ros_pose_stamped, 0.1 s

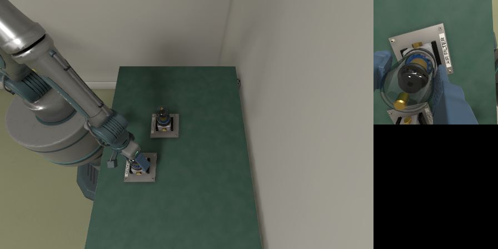R 307 -245 938, -1 0 -100, -77 64 1, 66. Base. Camera 474 -535 1695, 8 46 -89, 99 -15 0
pose: {position: {x: 0.3069, y: -0.2447, z: 0.9381}, orientation: {x: 0.423, y: -0.906, z: -0.003, w: 0.004}}
gripper: {position: 0.0656}
base: {forward: 0.0000, left: 0.0000, turn_left: 0.000}

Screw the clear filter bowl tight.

pose: {position: {x: 0.3105, y: -0.2439, z: 0.9375}, orientation: {x: 0.367, y: -0.930, z: -0.006, w: 0.003}}
gripper: {position: 0.0545}
base: {forward: 0.0001, left: 0.0001, turn_left: 0.000}
